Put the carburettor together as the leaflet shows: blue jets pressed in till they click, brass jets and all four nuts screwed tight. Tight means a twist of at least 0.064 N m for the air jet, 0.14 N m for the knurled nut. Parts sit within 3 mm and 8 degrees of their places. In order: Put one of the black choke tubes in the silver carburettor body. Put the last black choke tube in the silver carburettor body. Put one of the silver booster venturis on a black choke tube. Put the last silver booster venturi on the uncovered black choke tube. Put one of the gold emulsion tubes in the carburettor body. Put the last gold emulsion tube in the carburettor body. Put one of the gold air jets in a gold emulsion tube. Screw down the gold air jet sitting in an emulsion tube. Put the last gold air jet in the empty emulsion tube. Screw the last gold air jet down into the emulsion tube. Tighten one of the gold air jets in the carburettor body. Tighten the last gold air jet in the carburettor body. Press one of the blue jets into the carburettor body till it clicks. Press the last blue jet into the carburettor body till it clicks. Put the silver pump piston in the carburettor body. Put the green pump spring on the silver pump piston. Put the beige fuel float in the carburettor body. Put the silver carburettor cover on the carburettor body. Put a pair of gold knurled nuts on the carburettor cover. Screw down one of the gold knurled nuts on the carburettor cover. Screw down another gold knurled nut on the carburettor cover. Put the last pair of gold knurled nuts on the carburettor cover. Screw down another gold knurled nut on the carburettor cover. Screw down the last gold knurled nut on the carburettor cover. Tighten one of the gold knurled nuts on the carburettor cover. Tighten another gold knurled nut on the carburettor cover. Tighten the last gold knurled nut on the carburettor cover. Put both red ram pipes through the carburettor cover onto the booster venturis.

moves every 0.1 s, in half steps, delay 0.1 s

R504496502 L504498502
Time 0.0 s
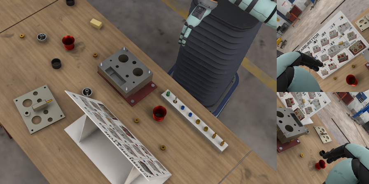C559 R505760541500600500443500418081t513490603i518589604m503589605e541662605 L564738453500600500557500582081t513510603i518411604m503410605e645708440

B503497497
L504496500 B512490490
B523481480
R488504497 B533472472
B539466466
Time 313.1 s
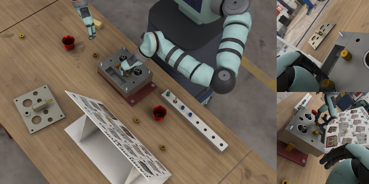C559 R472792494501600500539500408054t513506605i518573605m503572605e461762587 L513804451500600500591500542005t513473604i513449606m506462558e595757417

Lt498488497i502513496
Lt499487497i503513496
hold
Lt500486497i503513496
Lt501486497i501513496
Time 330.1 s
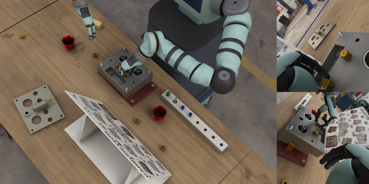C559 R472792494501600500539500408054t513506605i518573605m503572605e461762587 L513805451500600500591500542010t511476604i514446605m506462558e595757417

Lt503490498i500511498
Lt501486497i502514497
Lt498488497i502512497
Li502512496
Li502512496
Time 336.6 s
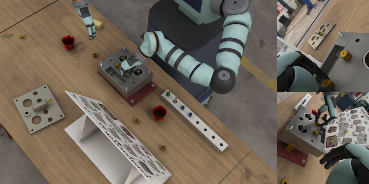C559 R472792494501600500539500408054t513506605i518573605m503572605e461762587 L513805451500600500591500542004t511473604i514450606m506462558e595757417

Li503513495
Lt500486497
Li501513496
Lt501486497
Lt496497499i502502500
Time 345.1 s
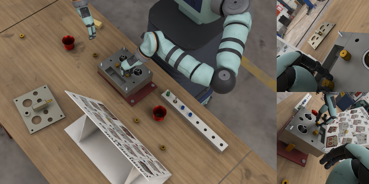C559 R472792494501600500539500408054t513506605i518573605m503572605e461762587 L513805452500600500591500542001t504471604i523453606m506462558e595757417

Lt499504500i499496500
Lt506506500i494494500
Lt511506500i490494500
Lt511503500i491497500
Lt507498499i495503499
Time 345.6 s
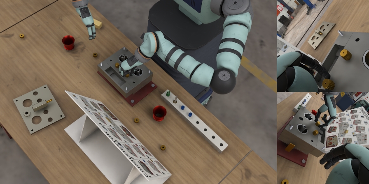C559 R472792494501600500539500408054t513506605i518573605m503572605e461762587 L513805451500600500591500542010t511476604i515446605m506462558e595757417

Lt503491498i499510498
Lt501486497i501514497
Lt498488497i502513497
hold
Lt498488497i503513496
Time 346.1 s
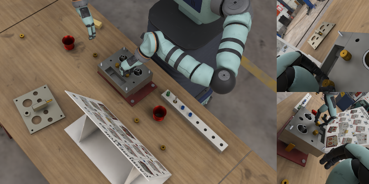C559 R472792494501600500539500408054t513506605i518573605m503572605e461762587 L513805452500600500591500542004t513473604i514449606m506462558e595757417

Lt498488497
Lt498487497
Li502513496
Lt499486497
Li502513496
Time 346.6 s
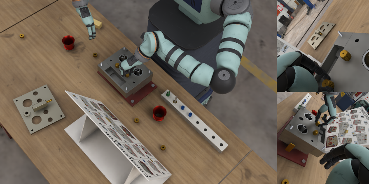C559 R472792494501600500539500408054t513506605i518573605m503572605e461762587 L513805452500600500591500542003t509472605i518451606m506462558e595757417

Lt501486497i500513496
Lt496497499i503502499
Lt494500499i503500499
Lt494501499i504498499
Lt497502500i501497500
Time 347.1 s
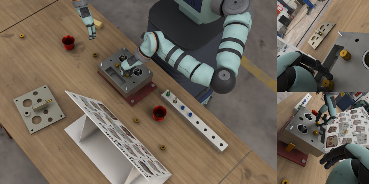C559 R472792494501600500539500408054t513506605i518573605m503572605e461762587 L513805451500600500591500542001t502471604i523452605m506462558e595757417

Lt504505500i496495500
Lt510506500i491494500
Lt512505500i490496500
Lt508500499i493500500
Lt504493499i497507499
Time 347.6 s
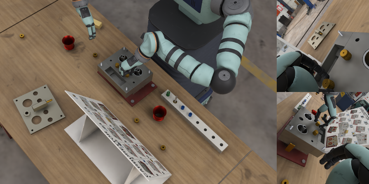C559 R472792494501600500539500408054t513506605i518573605m503572605e461762587 L513805451500600500591500542010t513476604i514446605m506462558e595757417

Lt502488498i501513498
Lt501487497i502514497
Lt498488497
Li502513496
hold
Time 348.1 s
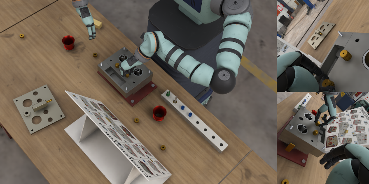C559 R472792494501600500539500408054t513506605i518573605m503572605e461762587 L513805452500600500591500542004t513473604i513449606m506462558e595757417

Lt498487496i503513495
hold
Lt498486497i503513496
Lt499486497i502513496
Lt500486497
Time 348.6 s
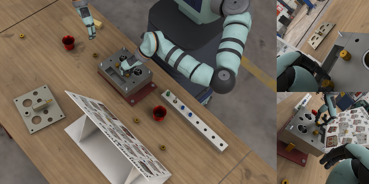C559 R472792494501600500539500408054t513506605i518573605m503572605e461762587 L513805452500600500591500542003t508472605i518451606m506462558e595757417

Lt501486497i500513496
Lt495498499i504501499
Lt494501499i505499499
Lt496502499i503497499
L502498500t501504500i498495500
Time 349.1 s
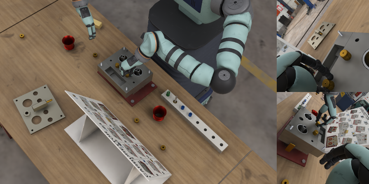C559 R472792494501600500539500408054t513506605i518573605m503572605e461762587 L513805451500600500591500542002t502471604i524452605m506462558e595757417

Lt507506500i492494500
Lt511505500i489495500
Lt510502500i492498500
Lt506496499i496504499
Lt503490498i500511498
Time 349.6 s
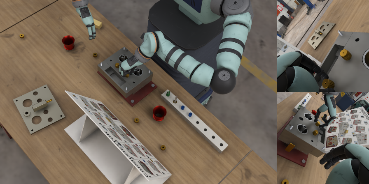C559 R472792494501600500539500408054t513506605i518573605m503572605e461762587 L513805451500600500591500542009t513475604i513446605m506462558e595757417

Lt501486497i502514497
Lt498488497i502513497
hold
hold
Lt498489497i502513496
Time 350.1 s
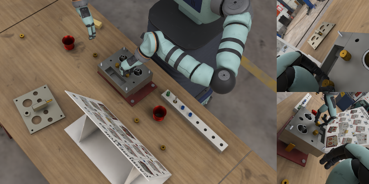C559 R472792494501600500539500408054t513506605i518573605m503572605e461762587 L513805452500600500591500542004t512473604i514449606m506462558e595757417

Lt498488497
hold
Li503513496
Lt499487496
hold
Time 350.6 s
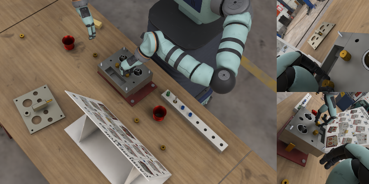C559 R472792494501600500539500408054t513506605i518573605m503572605e461762587 L513805452500600500591500542003t510472604i518451606m506462558e595757417

Lt497500500i501500500
Lt497503500i502497500
Lt497503500i502496500
Lt500503499i500497499
Lt503503500i496497500
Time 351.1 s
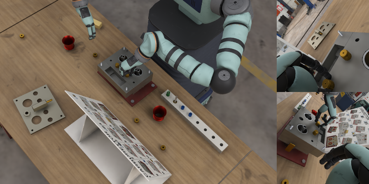C559 R472792494501600500539500408054t513506605i518573605m503572605e461762587 L513805451500600500591500542007t506475604i520448606m506462558e595757417

Lt506503500i493497500
Lt507502500i494498500
Lt505497499i497503499
Lt503491498i500509498
Lt501486497i501514497
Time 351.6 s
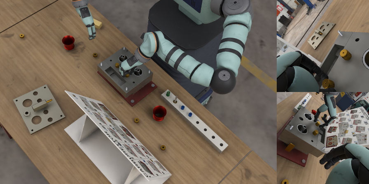C559 R472792494501600500539500408054t513506605i518573605m503572605e461762587 L513805451500600500591500542007t514474603i513448605m506462558e595757417

Lt498488498i502513497
hold
hold
Lt499489497i501512496
Li501512496
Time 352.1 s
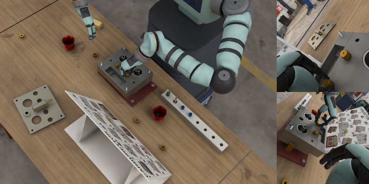C559 R472792494501600500539500408054t513506605i518573605m503572605e461762587 L513805451500600500591500542004t512472604i514450606m506462558e595757417

hold
Li502512496
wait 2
Lt499500500i501501500
Lt499502500i502498500
Lt498504500i502496500
hold
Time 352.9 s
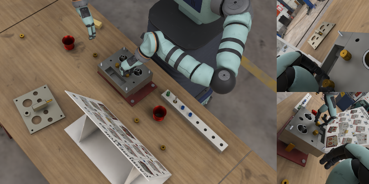C559 R472792494501600500539500408054t513506605i518573605m503572605e461762587 L513805451500600500591500542007t511474604i515448606m506462558e595757417

Lt501503500i499498500
Lt503502500i497499500
Lt504501500
Lt503498499i498502499
L502496500t502493499i500507499
Lt500488497i501512497
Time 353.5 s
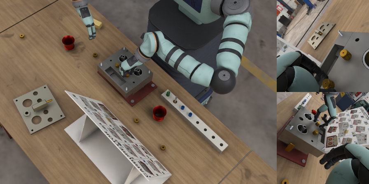C559 R472792494501600500539500408054t513506605i518573605m503572605e461762587 L513805451500600500591500542009t514476604i513446606m506462558e595757417

Lt500486497i502514497
Lt498488497
hold
Li502512496
Lt499489497
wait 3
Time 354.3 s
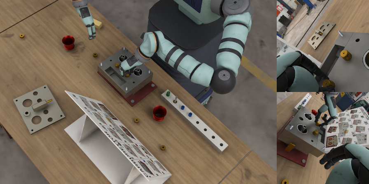C559 R472792494501600500539500408054t513506605i518573605m503572605e461762587 L513805451500600500591500542005t512473604i513449606m506462558e595757417

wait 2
Lt500501500i501499500
Lt499504500i501496500
hold
Lt500503500
Lt501502500i499498500
Lt502501500
Lt502499500i499500500
Lt502496499i500504499
Lt501490498i501510498
Lt501486497i502514497
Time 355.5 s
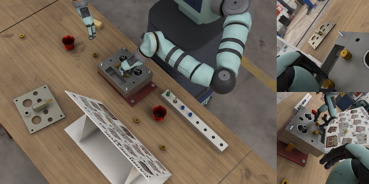C559 R472792494501600500539500408054t513506605i518573605m503572605e461762587 L513805451500600500591500542008t514475604i513447605m506462558e595757417

Lt498488497i502513497
hold
hold
hold
hold
